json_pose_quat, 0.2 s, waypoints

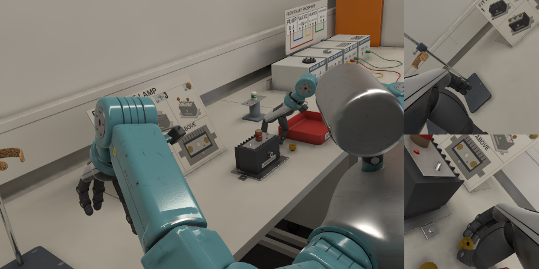R 606 -388 21, 0 0 -100, 94 35 0, 21, tips 17 29 124, 25 65 125, 7 64 125. L 429 398 232, 0 0 -100, -100 0 0, 96, tips 15 12 123, 21 -106 124, 4 -106 125. Base. Camera -86 704 603, 64 -67 -39, -75 -65 -10
{"right": {"position": [0.606, -0.388, 0.021], "rotation": [0.001, -0.569, -0.822, -0.001], "gripper": 0.021, "thumb": [0.017, 0.029, 0.124], "index": [0.025, 0.065, 0.125], "middle": [0.007, 0.064, 0.125]}, "left": {"position": [0.429, 0.398, 0.232], "rotation": [0.000, -0.707, 0.707, 0.000], "gripper": 0.096, "thumb": [0.015, 0.012, 0.123], "index": [0.021, -0.106, 0.124], "middle": [0.004, -0.106, 0.125]}, "base": [0.000, 0.000, 0.000]}

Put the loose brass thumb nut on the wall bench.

{"right": {"gripper": 0.030, "thumb": [0.017, 0.024, 0.124], "index": [0.025, 0.071, 0.125], "middle": [0.007, 0.071, 0.125]}}
